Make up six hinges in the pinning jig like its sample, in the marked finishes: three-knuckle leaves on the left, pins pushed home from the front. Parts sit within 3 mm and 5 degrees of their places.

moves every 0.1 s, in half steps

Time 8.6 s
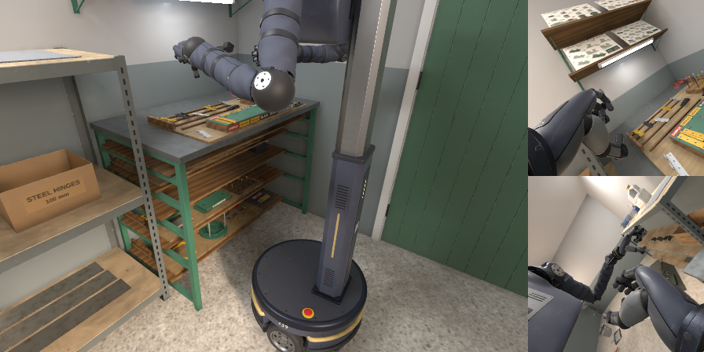C528 R509520537530491405405501469045t515517624i521577625m504577625r488578622l473580609e592526616 L442533520484574566538566435029t516483607i516423607m506457574r490460566l478461560e507529413

L499506486496506483500
hold
hold
hold
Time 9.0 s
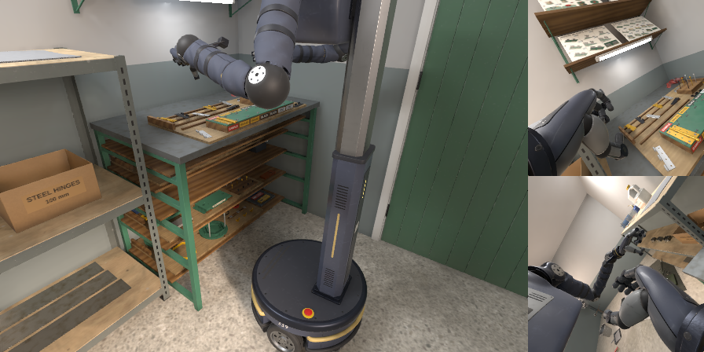C528 R509520537531491405405501469045t515517624i521577625m504577625r488578622l473580609e592526616 L442534518492576565541562433029t516483607i516423607m506457574r490460566l478461560e505527411

hold
B500500495
B500500488
B500500479
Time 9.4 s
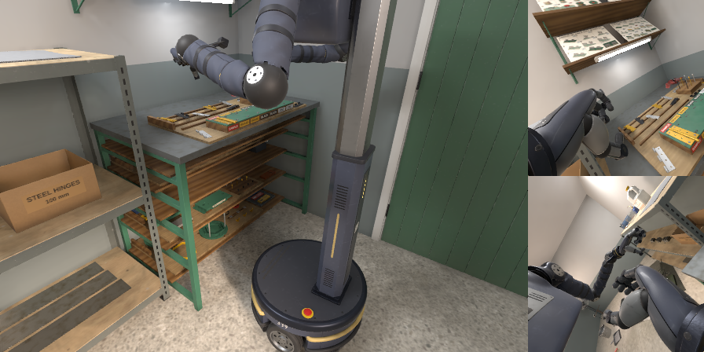C528 R509520537529491405404501471045t515517624i521577625m504577625r488578622l473580609e594526615 L442534520493576565540562432029t516483607i516423607m506457574r490460566l478461560e504527412

B500500472
B500500465
L502500501 B500500458
B500500451
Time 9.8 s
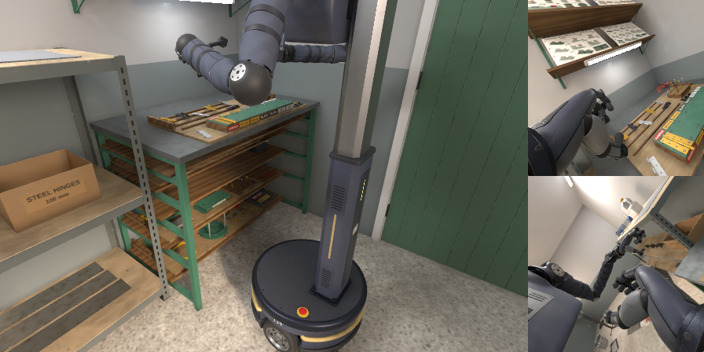C528 R513520542519491402402501481045t515517624i521577625m504577625r488578622l473580609e605526611 L445534532499576565532562429029t516483607i516423607m506457574r490460566l478461560e494527418

L500500503 B500500444
R502500501 B500500439
B500500434
B500500430
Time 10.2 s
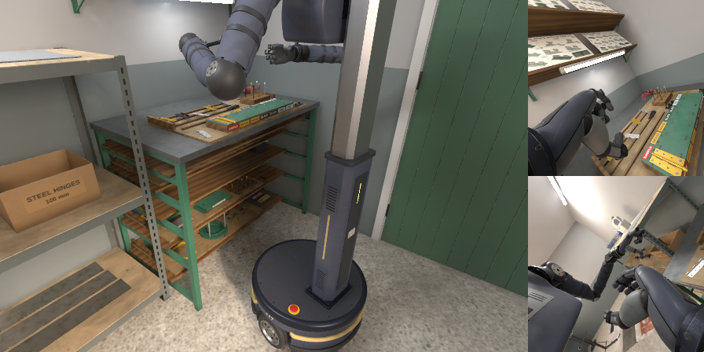C528 R520520550500491400400501499045t515517624i521577625m504577625r488578622l473580609e624526600 L451534553512576564518562424029t516483607i516423607m506457574r490460566l478461560e479528432

B500500426
B500500423
B500500421
B500500420
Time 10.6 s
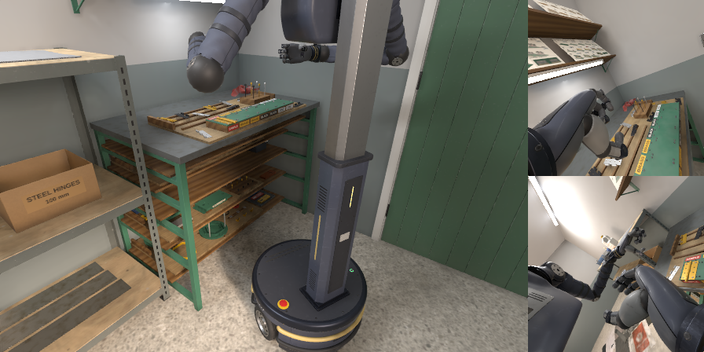C528 R532520558477491403403501523045t515517624i521577625m504577625r488578622l473580609e645526582 L466534577526576560500562422029t516483607i516423607m506457574r490460566l478461560e464528453

R502498501500502500500 B500500419
B500500418
R501500498500500500500 B500500419
B500500421
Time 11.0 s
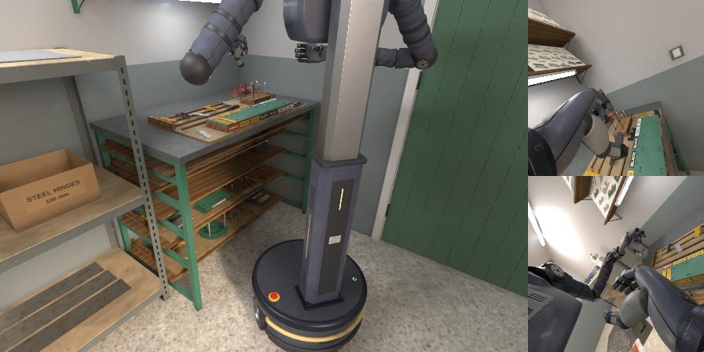C528 R544520563456491411410501544045t515517624i521577625m504577625r488578622l473580609e661526558 L484534595539576553483562424029t516483607i516423607m506457574r490460566l478461560e454528478

B500500423
B500500426
B500500430
B500500435
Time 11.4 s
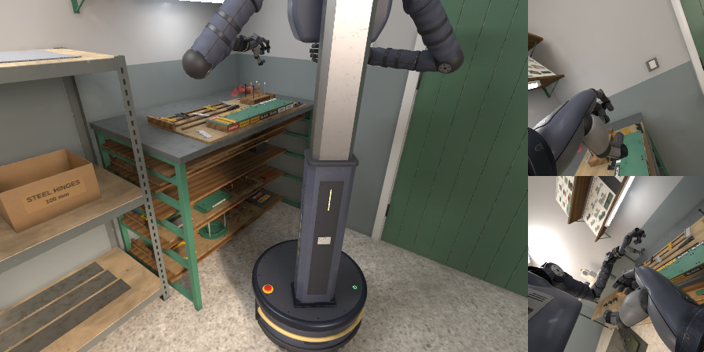C528 R560520564434491425425501566045t515517624i521577625m504577625r488578622l473580609e671526533 L509534611551576541464562431029t516483607i516423607m506457574r490460566l478461560e450528502

B500500440
B500500446
R497500500 L498500499 B500500453
B500500459
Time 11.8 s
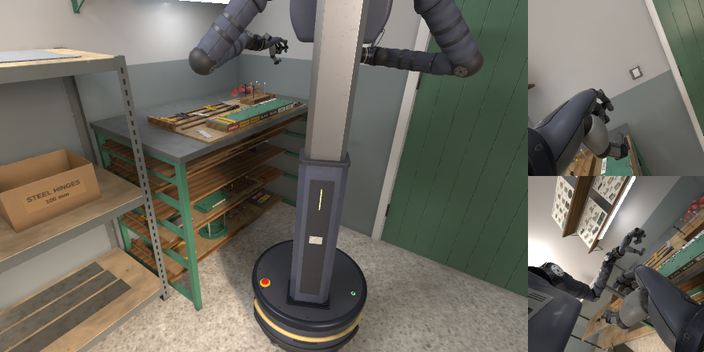C528 R570520563423491437437501578045t515517624i521577625m504577625r488578622l473580609e674526514 L528534618557576532452562438029t516483607i516423607m506457574r490460566l478461560e451528521

B500500466
B500500473
B500500481
B500500489
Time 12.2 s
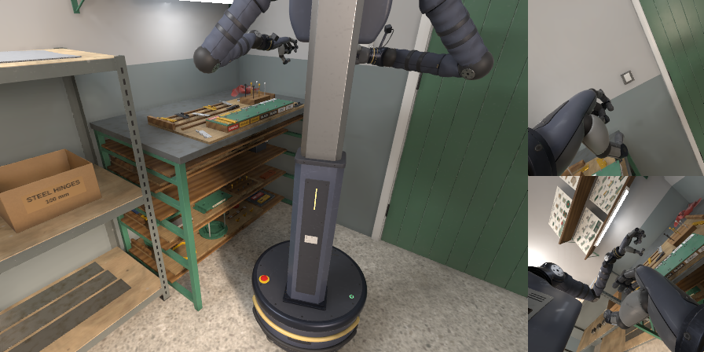C528 R575520562417491444444501583045t515517624i521577625m504577625r488578622l473580609e674526504 L538534620560576527447562442029t516483607i516423607m506457574r490460566l478461560e453528530

L497500500 B501500497
B508500500
B519500501
B530500500
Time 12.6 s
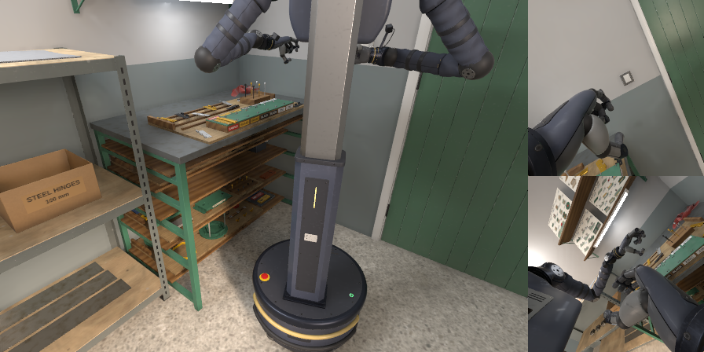C528 R575520563417491445445501583045t515517624i521577625m504577625r488578622l473580609e675526507 L539534622560575526447562443029t516483607i516423607m506457574r490460566l478461560e454527534

B540500500
B549500500
B555500500
B560500500
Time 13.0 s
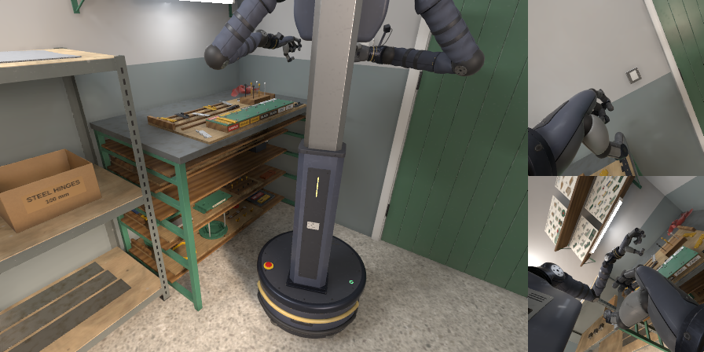C528 R581520586417491445445501583045t515517624i521577625m504577625r488578622l473580609e680526527 L545534644560576526447562443029t516483607i516423607m506457574r490460566l478461560e459527554

B563500500
B564500500
R500500503 B563500500
B559500500
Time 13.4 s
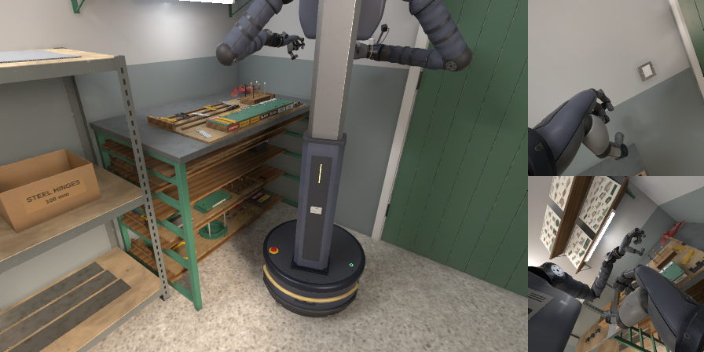C528 R587520609417491445445501583045t515517624i521577625m504577625r488578622l473580609e687526554 L551534668560576526447562442029t516483607i516423607m506457574r490460566l478461560e466527581

B553500500
B545500499
B536500499
B525500500
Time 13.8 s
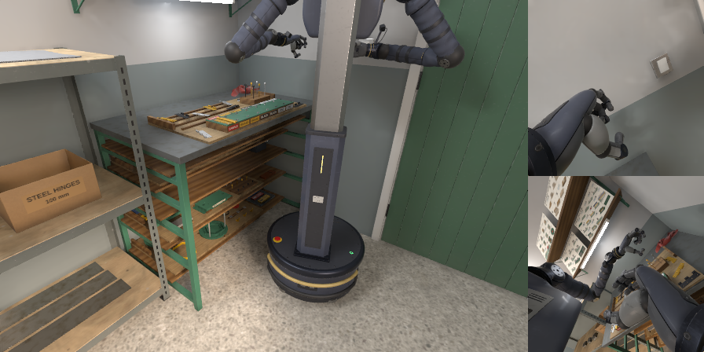C528 R594520633417491445445501583045t515517624i521577625m504577625r488578622l473580609e693526574 L557535692560576526447562442029t516483607i516423607m506457574r490460566l478461560e472527602

B514500500
B504500504
B500500516
B499500533
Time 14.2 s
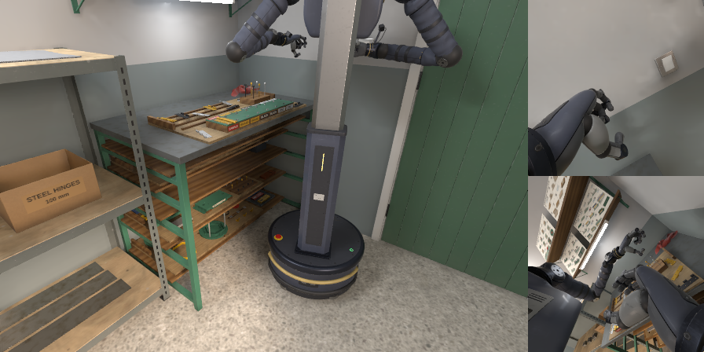C528 R594520636418491443443501582045t515517624i521577625m504577625r488578622l473580609e694526579 L556534694559576527448562442029t516483607i516423607m506457574r490460566l478461560e472527603

R497500500500498500500 L496500499500498500500 B500500548
B500500559
L497502503 B500500564
B500500562
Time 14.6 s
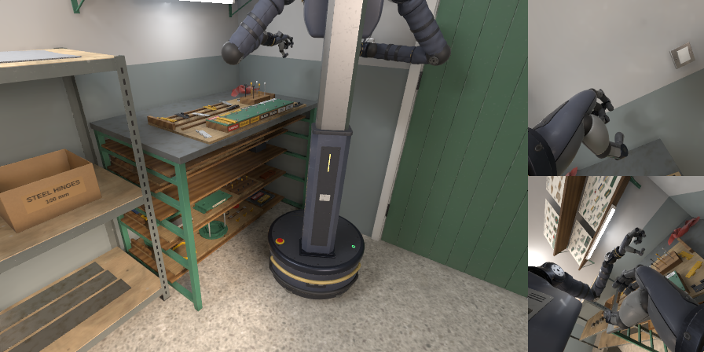C528 R583520639429491430429501571045t515517624i521577625m504577625r488578622l473580609e692526599 L536534689554576537459562433029t516483607i516423607m506457574r490460566l478461560e470527584

B500500555
B500500542
L503500500 B500500526
hold
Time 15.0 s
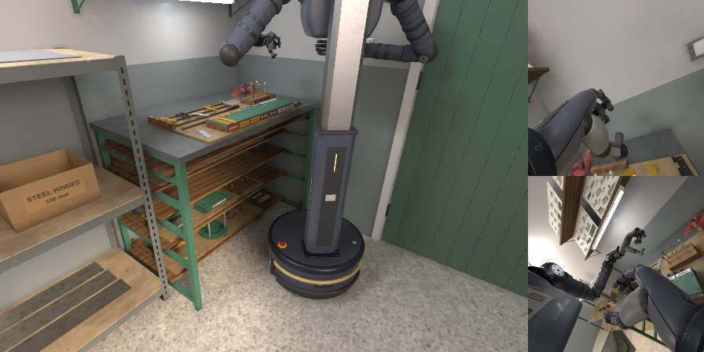C528 R575520638439491421421501561045t515517624i521577625m504577625r488578622l473580609e688526614 L522534682548576544468562428029t516483607i516423607m506457574r490460566l478461560e470527570

R504500501 L505500504
hold
hold
hold
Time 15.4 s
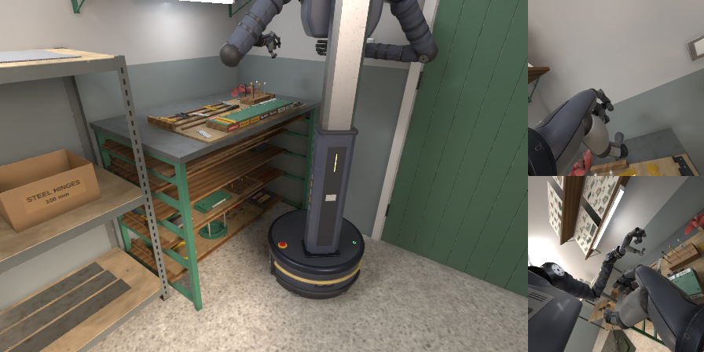C528 R576520638439491421421501561045t515517624i521577625m504577625r488578622l473580609e688526614 L523534682548576544468562428029t516483607i516423607m506457574r490460566l478461560e470528570

hold
hold
hold
L481512491495500503500
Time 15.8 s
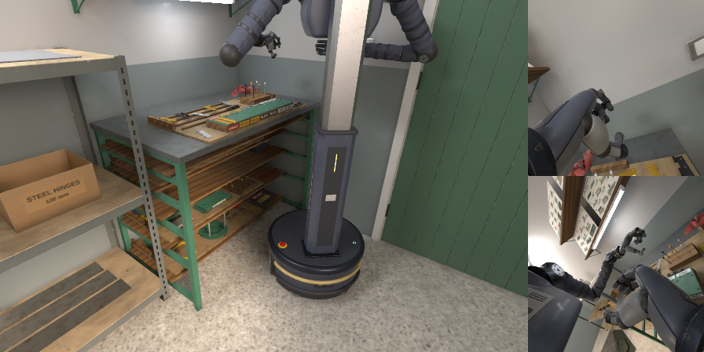C528 R576520638439491421421501561045t515517624i521577625m504577625r488578622l473580609e688526614 L523534683548576544468562428029t516483607i516423607m506457574r490460566l478461560e470528570

L456528480488500508500
L433542470482502511500
L418550463480502514500
L409554458477500517500
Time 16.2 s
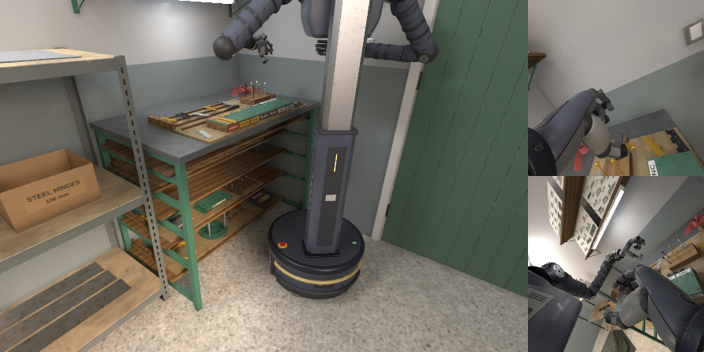C528 R576520638439491421421501561045t515517624i521577625m504577625r488578622l473580609e688526614 L509543676542584534463550422029t516483607i516423607m506457574r490460566l478461560e464519564

L406556455476500516500
L406556452478498516500
L406554450480498517500
L404552445480498517500
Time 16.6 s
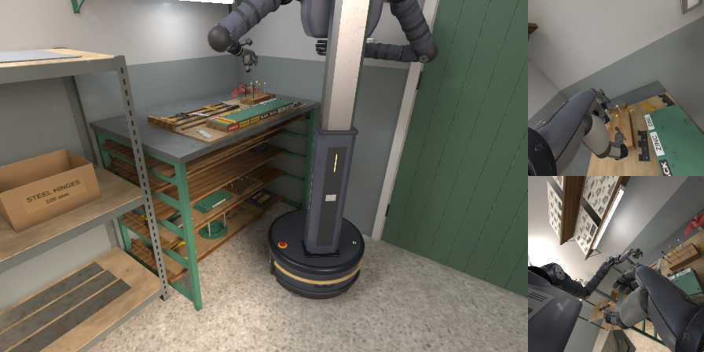C528 R576520638439491421421501561045t515517624i521577625m504577625r488578622l473580609e688526614 L487556665531593519459532414029t516483607i516423607m506457574r490460566l478461560e461512558

L404552445481498515500
L406552444482496514500
L406552444485496514500
L406550444487498512500
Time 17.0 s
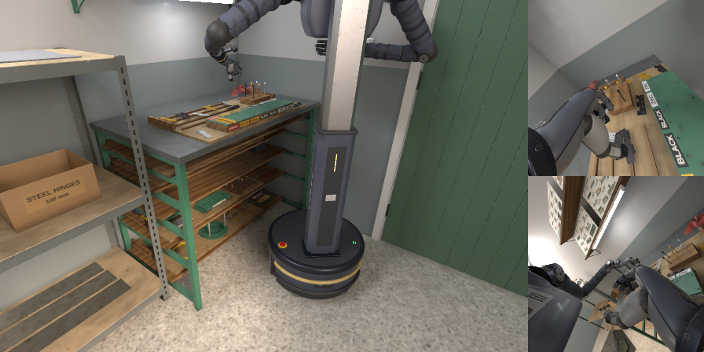C528 R576520638439491421421501561045t515517624i521577625m504577625r488578622l473580609e688526614 L466568652521597508459516410029t516483607i516423607m506457574r490460566l478461560e462508553

L406550444488498511500
L404552445491496511500
L404554445492498509500e496500507
L404554445492500509500e490502518
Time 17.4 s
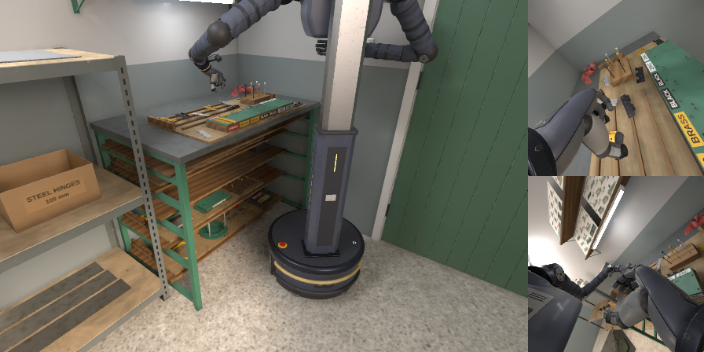C528 R576520638439491421421501561045t515517624i521577625m504577625r488578622l473580609e688526614 L444579639514599501460507409029t516483607i516423607m506457574r490460566l478461560e462508553

L404554448493500508500e490510526
L412554452495500506500e489514533
L422552458496500507500
L443550471
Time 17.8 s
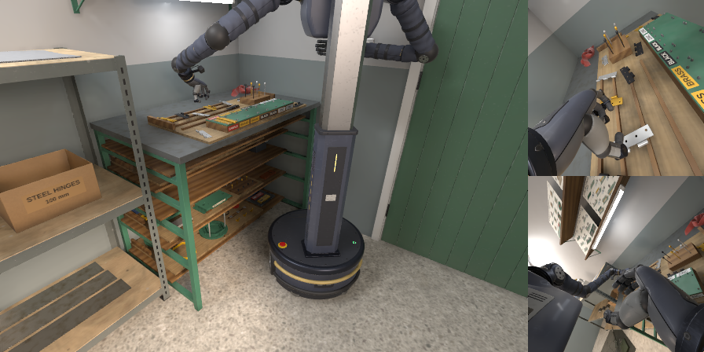C528 R576520638439491421421501561045t515517624i521577625m504577625r488578622l473580609e688526614 L426590629510599498459502409029t516483607i516423607m506457574r490460566l478461560e459511561

L469544484497502503500
L487526494
hold
hold
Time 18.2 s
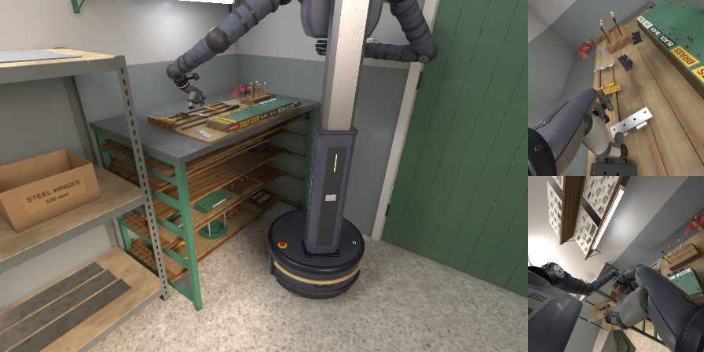C528 R576520638439491421421501561045t515517624i521577625m504577625r488578622l473580609e688526614 L420597626508600497459500409029t516483607i516423607m506457574r490460566l478461560e459514566

hold
L515520492t500496500i500504501
L526540486499500502500t500495500
L521536489t501495500i501505500
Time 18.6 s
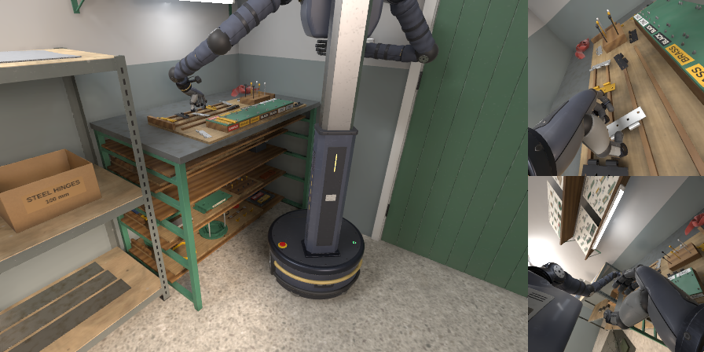C528 R576520638439491421421501561045t515517624i521577625m504577625r488578622l473580609e688526614 L423602624508600496459500409024t516480607i516426608m506457574r490460566l478461560e461516565

L508524497i501504500
L501516498t501498500
L500512500i500502500
Lt500499500
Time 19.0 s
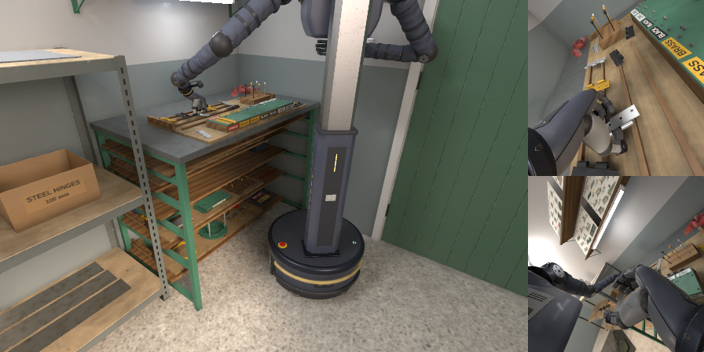C528 R576520638439491421421501561045t515517624i521577625m504577625r488578622l473580609e688526614 L424606624507600496459499409019t517477607i517429608m506457574r490460566l478461560e462518567

Lt500500499i500503499l500500499
Lt500499500i500501500l501500500
hold
Lt500497500i500503500
Lt501496500i501505500
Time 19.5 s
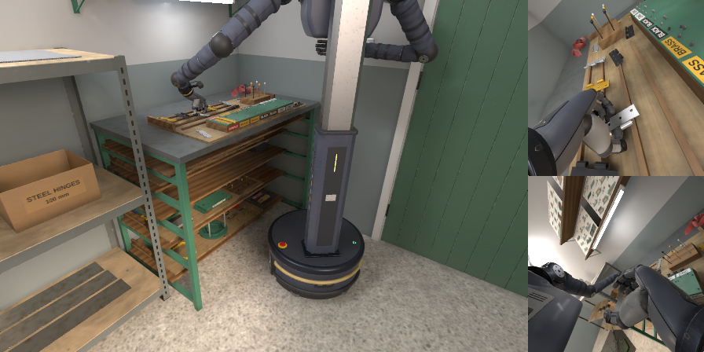C528 R576520638439491421421501561045t515517624i521577625m504577625r488578622l473580609e688526614 L424606624507600496459499409016t517475606i517432608m506457574r490460566l479461560e462518567

Lt501496500
Lt500497500i500505500
Lt500497500i500505500
Lt500502500i500501500
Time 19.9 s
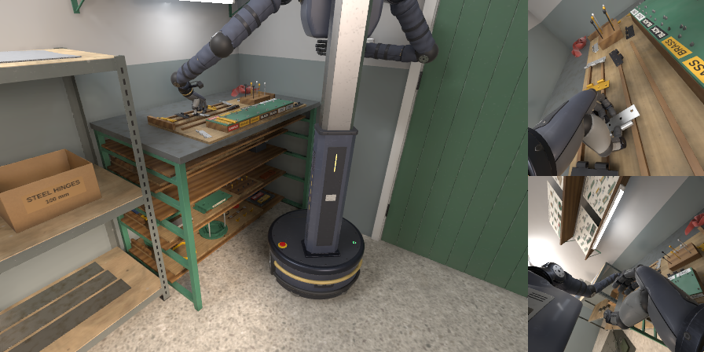C528 R576520638439491421421501561045t515517624i521577625m504577625r488578622l473580609e688526614 L424606624507600496459499409011t517472607i518437608m506457574r490460566l479461560e462518567

Lt500499499i500502499m500500499r500500499l500500499
Lt500498498i501503498m500500497r500500497l500500497
Lt500496498i501504498
Lt500496499m500500497r500500497
Lt500497499m500500497r500500497l501500498
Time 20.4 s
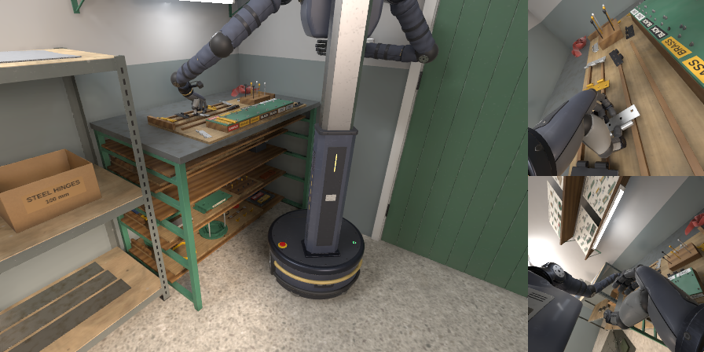C528 R576520638439491421421501561045t515517624i521577625m504577625r488578622l473580609e688526614 L424606623507600496459499409010t518472606i518436608m506457571r490460563l479461557e462518567

Lm500500497l501499498
Lm500500497r500500497l500499498
Lm500500497r500500497l500500498
hold
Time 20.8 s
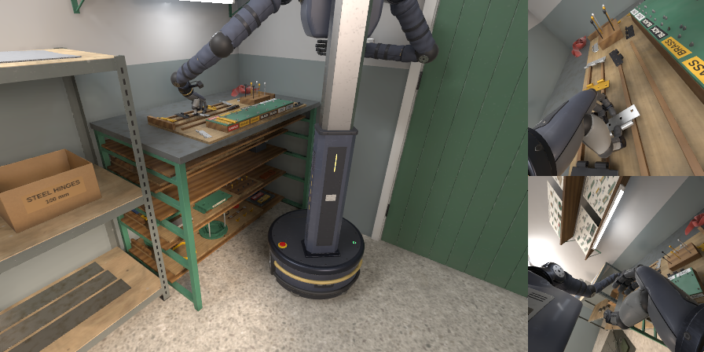C528 R576520638439491421421501561045t515517624i521577625m504577625r488578622l473580609e688526614 L424606623507600496459499409010t518471607i518436608m506457568r490460560l479460555e462518567

Lm500499498r500499498l500499498
hold
hold
L500498500t500496498i501507498m500500499r499499499
L500492500
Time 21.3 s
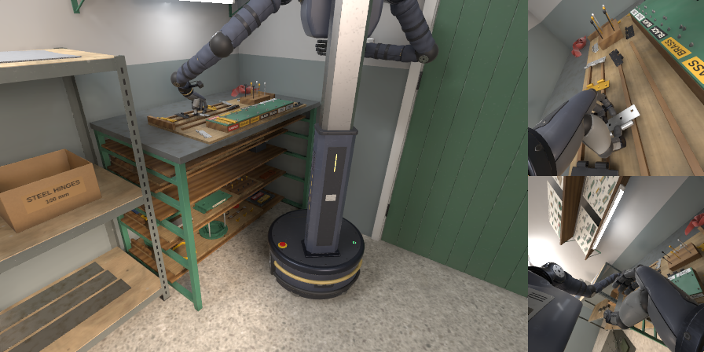C528 R576520638439491421421501561045t515517624i521577625m504577625r488578622l473580609e688526614 L424606623507600496459499409011t518471607i518436608m506456565r490459558l479459552e462518567

L502484501t500495497i501508497m500500499r500499499
L504478501t500494497m500499499r500499499l500499499
L516474506m500499498
L532472512r500499499
